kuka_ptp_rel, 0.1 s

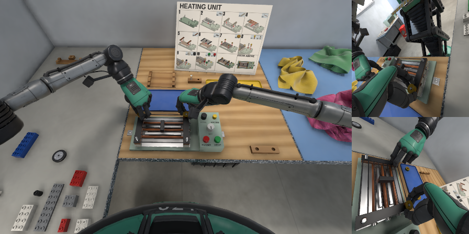R joints 62 44 -84 105 51 -46 22, 458 -42 863, 0 0 -100, 69 73 0, 18, tips 15 30 124, 23 64 125, 6 62 125, -10 41 57, -21 41 52. L joints 64 33 -74 68 104 -88 -104, 460 137 863, 0 0 -100, 69 73 0, 18, tips 17 -30 124, 23 -63 125, 6 -63 125, -10 -41 57, -21 -41 52. Torso joints 317. Base. Head 0 52. Camera 99 0 1362, 57 0 -82, 0 -100 0

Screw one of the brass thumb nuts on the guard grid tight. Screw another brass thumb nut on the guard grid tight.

R: PTP_REL {A1 -1.94, A2 -1.53, A3 1.34, A4 1.17, A5 -6.80, A6 -6.06, A7 10.71}
R: GRIP(2.8)
R: SET_little({little_x -0.5, little_y 1.3, little_z -1.0})
L: PTP_REL {A1 1.61, A2 -2.82, A3 -2.08, A4 -2.96, A5 -1.30, A6 -3.91, A7 -7.51}
L: GRIP(3.4)
